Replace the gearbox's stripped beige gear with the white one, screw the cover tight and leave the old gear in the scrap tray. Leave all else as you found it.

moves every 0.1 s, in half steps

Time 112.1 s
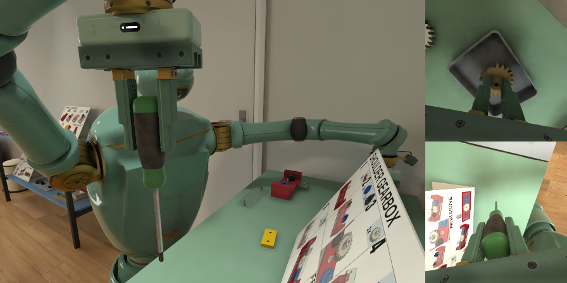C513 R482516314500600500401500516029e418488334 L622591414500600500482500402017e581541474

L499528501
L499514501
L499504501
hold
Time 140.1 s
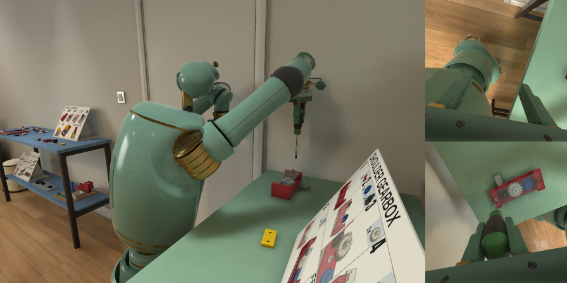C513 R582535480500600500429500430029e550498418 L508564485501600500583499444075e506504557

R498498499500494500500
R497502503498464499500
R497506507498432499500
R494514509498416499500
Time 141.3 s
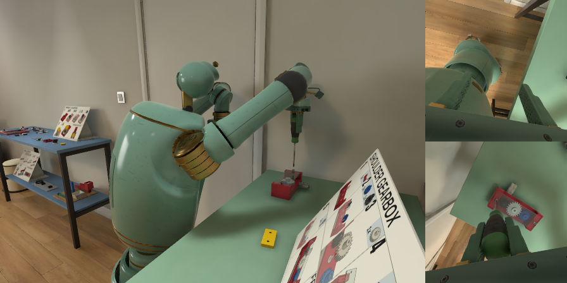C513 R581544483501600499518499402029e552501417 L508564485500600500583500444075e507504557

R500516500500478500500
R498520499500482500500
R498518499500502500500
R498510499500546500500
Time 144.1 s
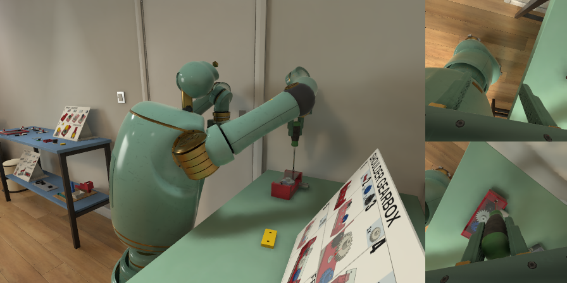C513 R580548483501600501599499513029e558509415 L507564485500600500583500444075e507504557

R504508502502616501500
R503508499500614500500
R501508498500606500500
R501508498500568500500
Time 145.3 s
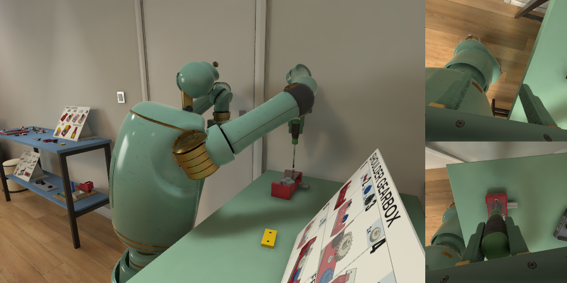C513 R581545483501600502594500467029e557509416 L507564485500600500583500444075e507504557

R498498499500380500500
R498498499500380500500
R496498500501378498500
R496498500501378498500
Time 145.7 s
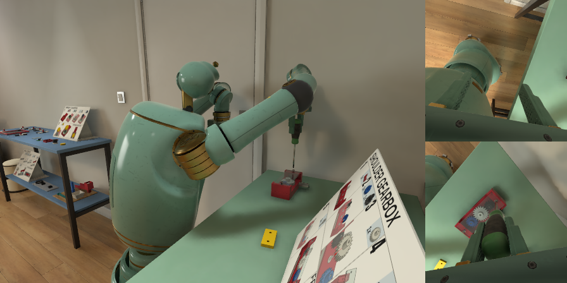C513 R580545483500600502585499553029e556507416 L508564485500600500583500444075e507504557

R497498497498380499500
R499498497500378500500
R498498499500378500500
R498498499501378498500
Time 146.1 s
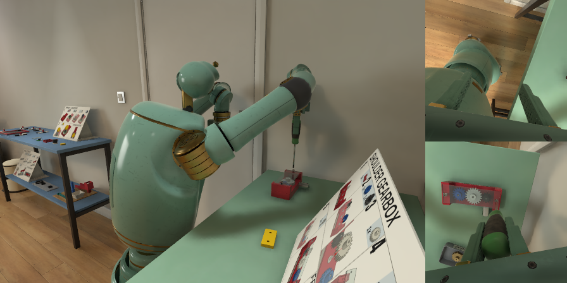C513 R580545483498600500512500599029e555505417 L508564485500600500583500444075e507504557

R499498497501380498500
R499498497500378500500
R499498497500378500500
R501498498500378500500
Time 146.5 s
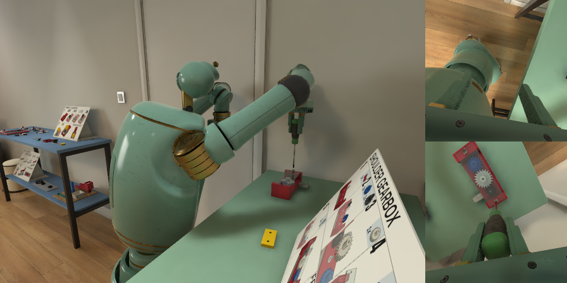C513 R580545483499600499430500572029e554503417 L508564485500600500583500444075e507504557

R501498498500378500500
R501498498500378500500
R501498498500378500500
R500498500500378500500
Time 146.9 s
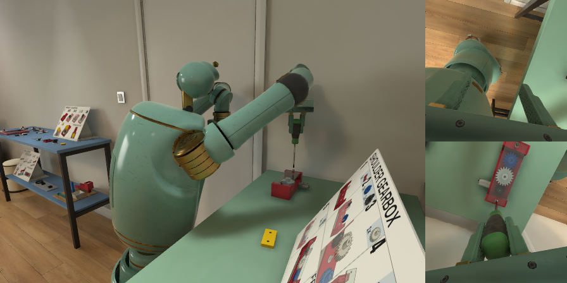C513 R581545482500600498400499490029e553502417 L508564485500600500583500444075e507504557

R500500500500382500500
R500502500500392500500
R500506500500408500500
R498514499500446500500
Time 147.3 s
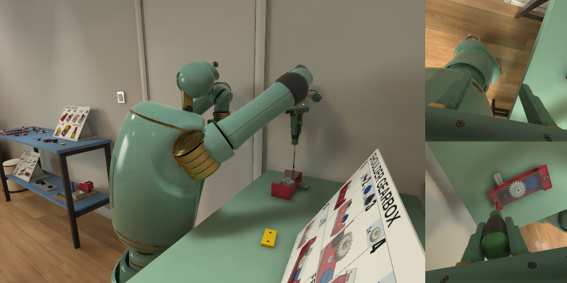C513 R581547483501600499432500426029e553502417 L508564485500600500583500444075e507504557

R498520499500488500500
R498512499500546500500
R498508499500592500500
R498508499500614500500
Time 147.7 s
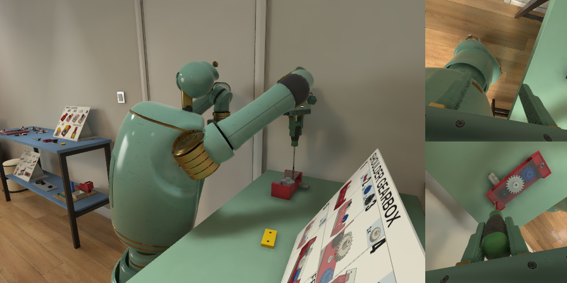C513 R581548482501600499409500459029e554503416 L507564485500600500583500444075e507504557

R498508499500620500500e510516497
R498508499499620502500e508514497
R500508500501622503500e506510496
R498508499500622500500e508512497
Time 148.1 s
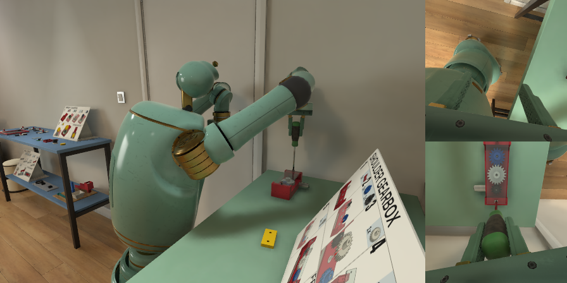C513 R580548482499600499410500544029e555504416 L507564485500600500583500444075e507504557

R497508501500620500500
R499508502499620502500
R499508502499620502500
R499508502500622500500
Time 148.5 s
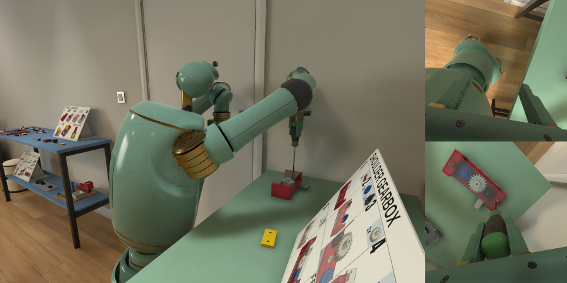C513 R580548483499600500475500597029e556506416 L507564485500600500583500444075e507504557

R500508500500620500500
R500508500502620501500
R502508501499622502500
R501508503499622502500
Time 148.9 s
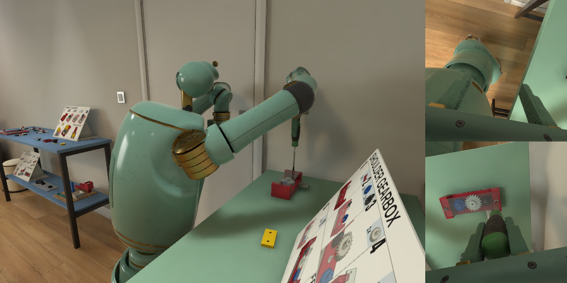C513 R580548483499600501558499581029e557508415 L507564485500600500583500444075e507504557

R502508501499622502500
R500508500500622500500
R500508500500622500500
R502508501499620502500
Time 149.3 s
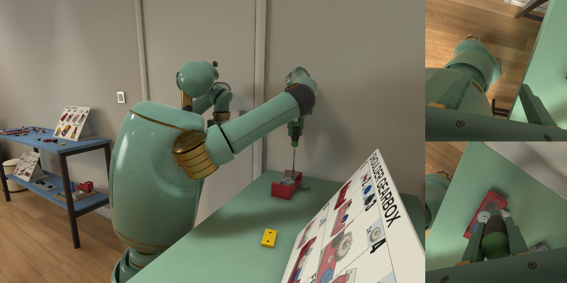C513 R580548483501600501600499507029e558509415 L507564485500600500583500444075e507504557

R503508499501620503500
R501508498502620501500
R501508498500614500500
R501508498499574502500
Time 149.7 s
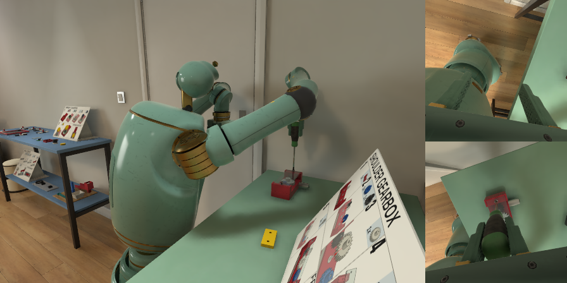C513 R581548483502600501574499433029e558511416 L507564485500600500583500444075e507504557

R501508498499528502500
hold
R500508500
R500506500
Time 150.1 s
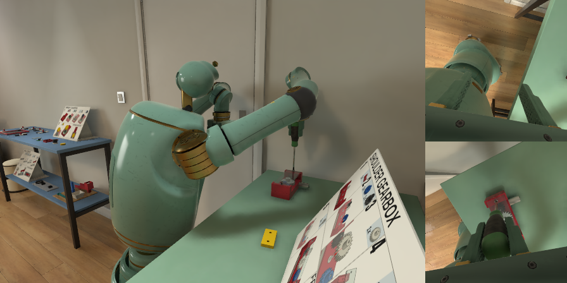C513 R581548483502600501571499429029e559512416 L507564485500600500583500444075e507504557

R500496500
R498484499500494500500
R498482499500452500500
R496488500500406500500
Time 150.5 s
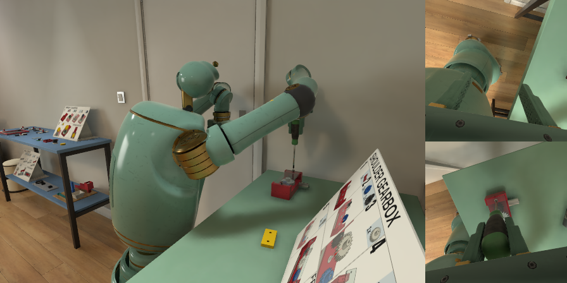C513 R581546483501600501585500448029e558510416 L507564485500600500583500444075e507504557

R498496499500384500500
R498498499501380498500
R498498499500378500500
R496498498500378500500
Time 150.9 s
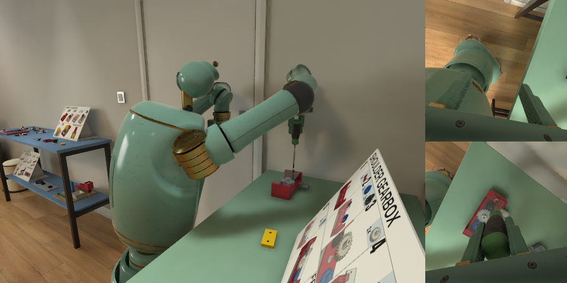C513 R581546483500600502594500533029e557508416 L508564485500600500583500444075e507504557

R496498498500378500500
R498498499501378498500
R498498499501378498500
R496498498500378500500
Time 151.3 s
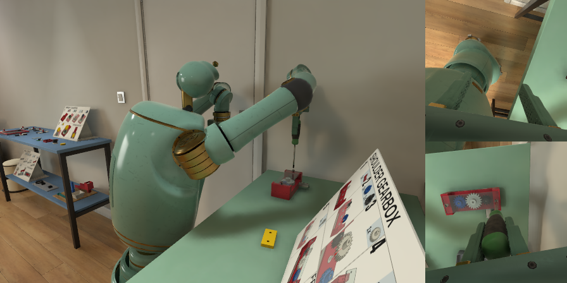C513 R580546483499600501533499594029e556506416 L508564485500600500583500444075e507504557

R499498497500378500500
R499498497501380498500
R499500497501378498500
R499498497500378500500
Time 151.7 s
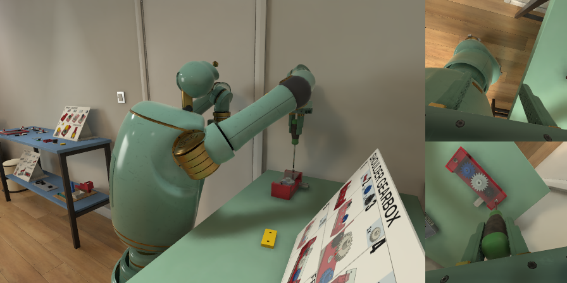C513 R580546482498600500447499585029e555504416 L508564485500600500583500444075e507504557

R501498498500378500500
R501498498500378500500
R501498498501378498500
R500498500501380498500
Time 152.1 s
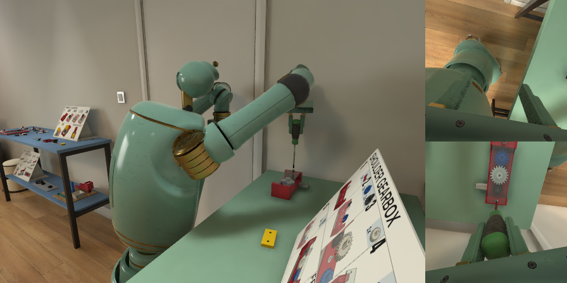C513 R581546482500600499401500512029e554503417 L508564485500600500583500444075e507504557

R500498500500378500500
R500498500498380499500
R500500500500392500500
R500506500500410500500
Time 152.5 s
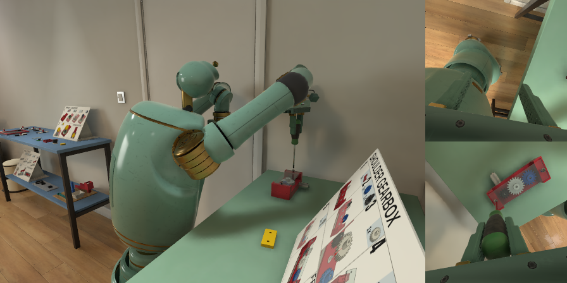C513 R581546482501600499424500435029e553502417 L508564485500600500583500444075e507504557

R500514500500444500500
R498520499500488500500
R498514499500546500500
R496508498500592500500
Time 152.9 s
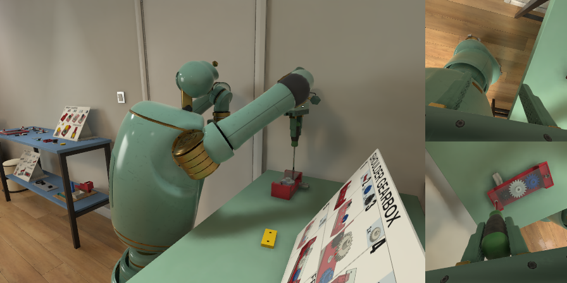C513 R581548482501600499420500441029e554503416 L507564485500600500583500444075e507504557

R498508499499614502500e507514499
R498508499499620502500
R498510499501622503500
R498510499500622500500
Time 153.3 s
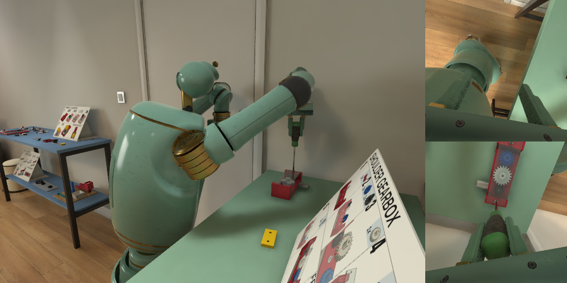C513 R580548482500600499403500523029e555504416 L507564485500600500583500444075e507504557

R498510499499620502500
R497510501499620502500
R497510501499622502500
R497510501499622502500
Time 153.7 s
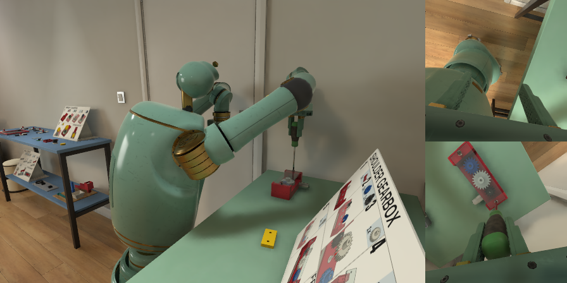C513 R580548483499600500455499589029e556506416 L507564485500600500583500444075e507504557

R499510502499622502500
R499510502499620502500
R500510500499620502500
R500510500499620502500
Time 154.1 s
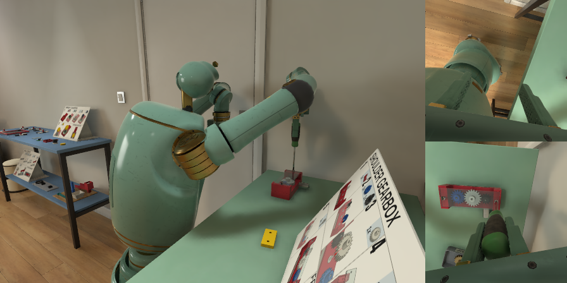C513 R580548483499600501539499592029e556507415 L507564485500600500583500444075e507504557

R502510501499622502500
R502510501499622502500e510520497
R502510501499622502500e510522497
R501510498499620502500
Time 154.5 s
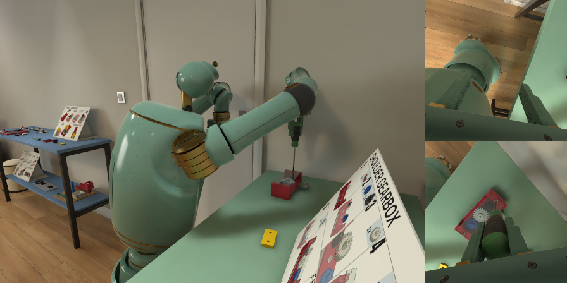C513 R580548483501600502596499529029e558509415 L507564485500600500583500444075e507504557

R503510499501620503500
R501510498499620502500
R501510498499622502500
R501510498499614502500
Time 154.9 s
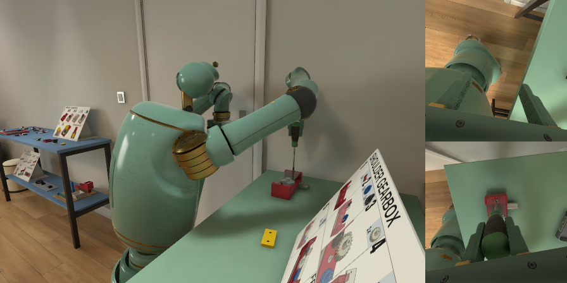C513 R581548483502600502584499446029e559511415 L507564485500600500583500444075e507504557

R501510498499572502500
R500510500499528502500
hold
hold
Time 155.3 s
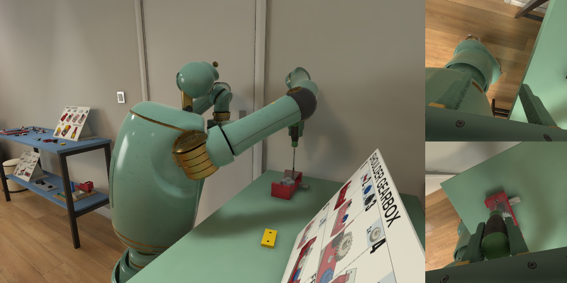C513 R581548483502600501571499430029e559512415 L507564485500600500583500444075e507504557

R501496498
R501486498499494502500
R498482499500452500500
R496488500501406498500
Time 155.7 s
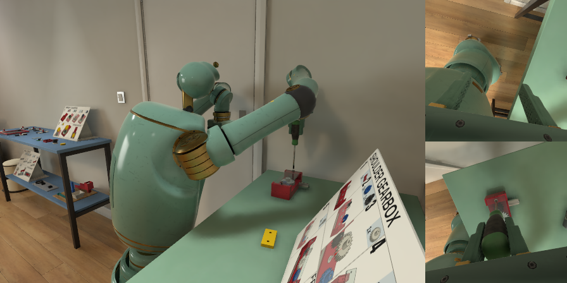C513 R581546483501600501586500449029e558510416 L508564485500600500583500444075e507504557

R497496501498384499500
R497498501498380499500
R497498501500380500500
R496498498500378500500
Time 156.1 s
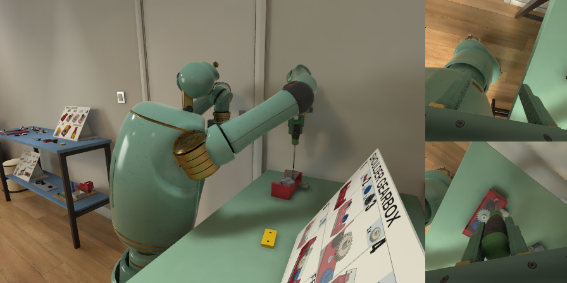C513 R581546483500600501594500533029e557508416 L508564485500600500583500444075e507504557

R496498498500378500500
R496498498500378500500
R498498499501378498500
R499498497501378498500
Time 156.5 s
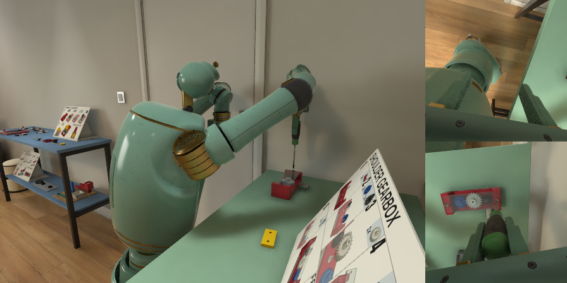C513 R580546483499600501533499595029e556506416 L508564485500600500583500444075e507504557

R499498497500378500500
R499498497500380500500
R499500497500378500500
R499498497500378500500
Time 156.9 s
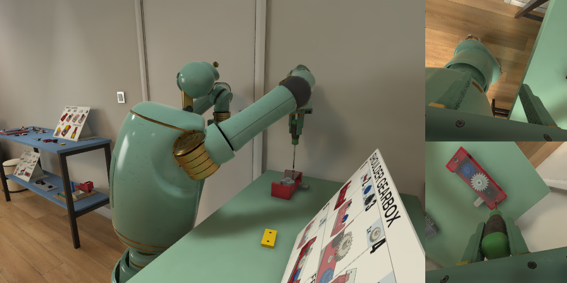C513 R580546482498600499447500585029e555504416 L508564485500600500583500444075e507504557

R501498498500378500500
R501498498500378500500
R501498498500378500500
R500498500501378498500
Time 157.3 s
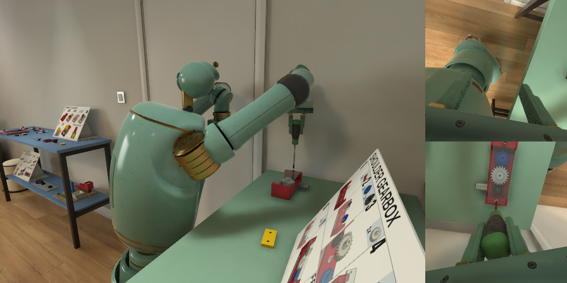C513 R581546482499600499401500511029e554503417 L508564485500600500583500444075e507504557

R500498500501378498500
R500498500500380500500
R500502500499392502500
R500506500500410500500
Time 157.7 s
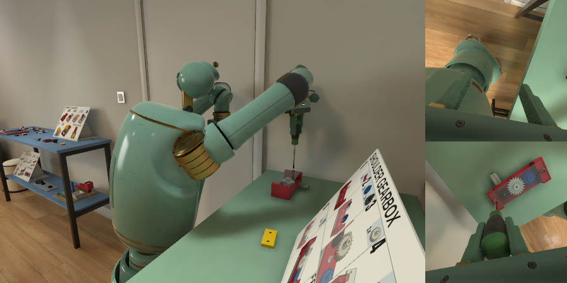C513 R581547482500600499424500435029e553502417 L508564485500600500583500444075e507504557

R498514499500446500500
R498518499500488500500
R498514499500544500500
R498510499500592500500
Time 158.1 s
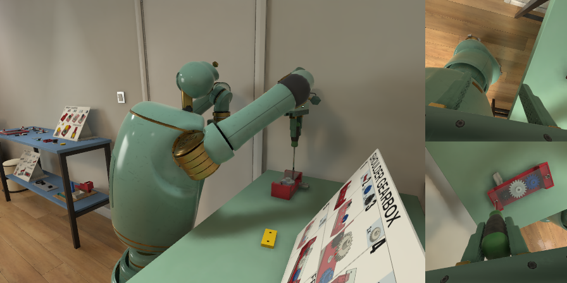C513 R581548482501600499420501440029e554503416 L507564485500600500583500444075e507504557

R498510499499616502500
R498510499499620502500
R498510499499620502500e509514499
R498510499499622502500e510516497
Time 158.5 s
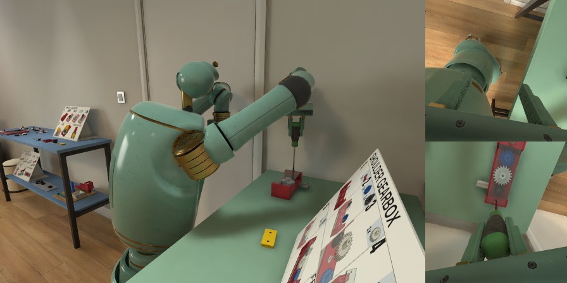C513 R580548482500600499402500522029e555504416 L507564485500600500583500444075e507504557

R498510499499622502500e508514497
R498510499499622502500e506510496
R497510501499620502500e508514497
R497510501499622502500
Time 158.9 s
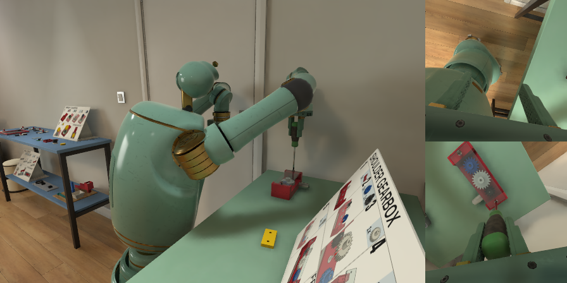C513 R580548483499600500454499589029e556506415 L507564485500600500583500444075e507504557

R499510502499620502500
R500510500499622502500
R500510500499620502500
R500510500499620502500
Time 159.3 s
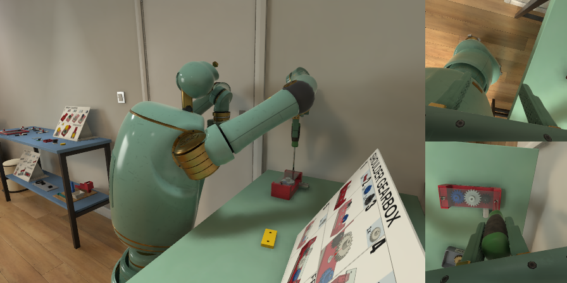C513 R580548483500600502538499592029e557508415 L507564485500600500583500444075e507504557

R502510501499622502500
R502510501499622502500
R502510501499622502500
R501510498499622502500
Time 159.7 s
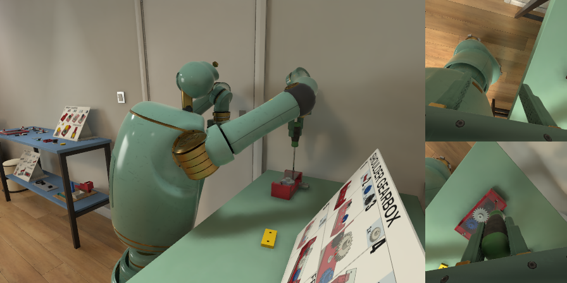C513 R580548483501600502596499529029e558509415 L507564485500600500583500444075e507504557

R501510498499620502500
R501510498499620502500
R501510498499622502500
R501510498499614502500
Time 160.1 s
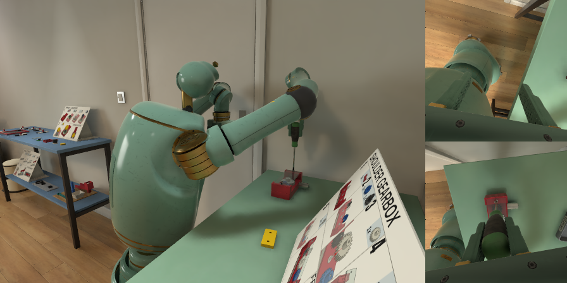C513 R581548483502600502584499446029e559511415 L507564485500600500583500444075e507504557

R501510498499572502500
R500510500499528502500
hold
hold
R500498500
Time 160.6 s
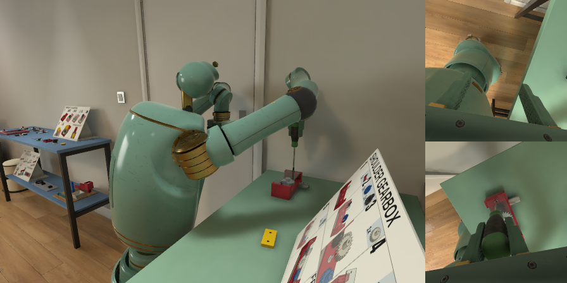C513 R581548483502600501571500429029e559512415 L507564485500600500583500444075e507504557

R500486500499494502500
R498482499500452500500
R496488498500406500500
R496496498498384499500
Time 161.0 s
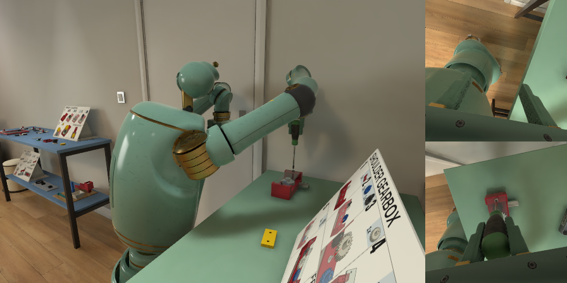C513 R581546483501600501591500458029e558509416 L507564485500600500583500444075e507504557

R497498501498380499500
R497498501500380500500
R498498499501378498500
R496498498501378498500
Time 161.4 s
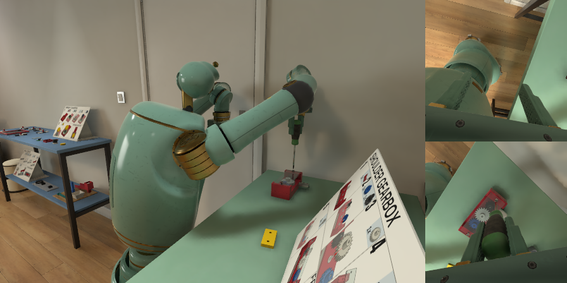C513 R580546483500600501590499543029e556507416 L508564485500600500583500444075e507504557

R496498498500378500500
R498498499500378500500
R499498497500378500500
R499498497500380500500
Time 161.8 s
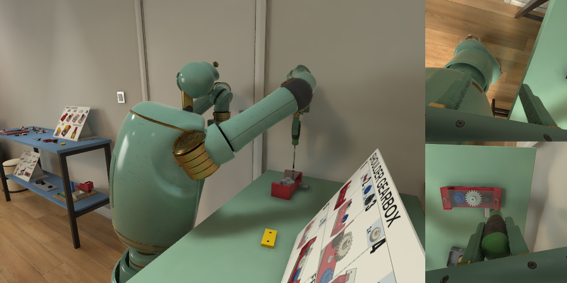C513 R580546483499600501522500598029e555505416 L508564485500600500583500444075e507504557

R499498497500380500500
R499498497501378498500
R499498497501378498500
R499498497500378500500
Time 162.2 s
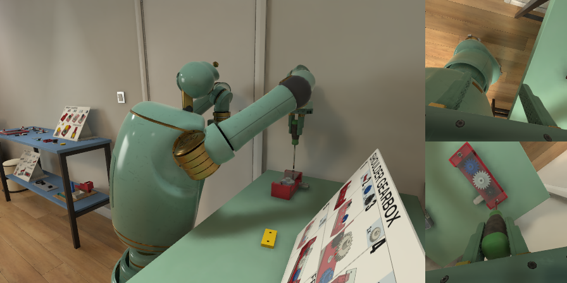C513 R580546482499600500438500579029e554504416 L508564485500600500583500444075e507504557

R500498500500378500500
R501500498500380500500
R501498498500378500500
R500498500500378500500
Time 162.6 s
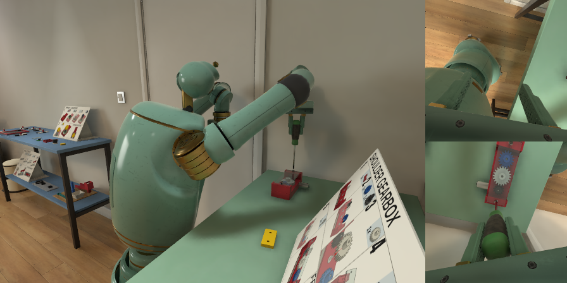C513 R581546482499600499400499501029e554503416 L508564485500600500583500444075e507504557

R500498500500380500500
R500502500500390500500
R500506500500410500500
R500514500500446500500
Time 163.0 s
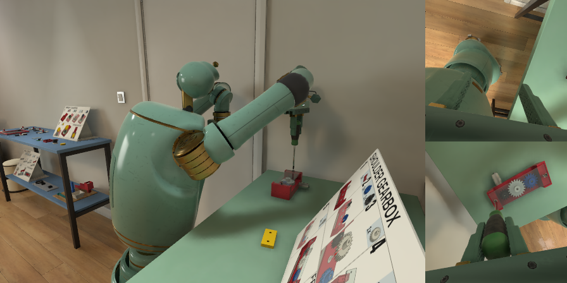C513 R581547482500600499429499429029e553502416 L508564485500600500583500444075e507504557

R498518499500488500500
R498514499500544500500
R496510498500590500500
R498510499499612502500
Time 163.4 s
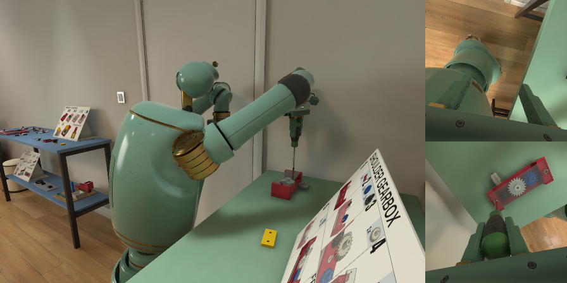C513 R581549482501600499415501448029e554503415 L507564485500600500583500444075e507504557

R498510499499618502500e510516502
R498510499499620502500
R498510499499620502500
R498510499499620502500
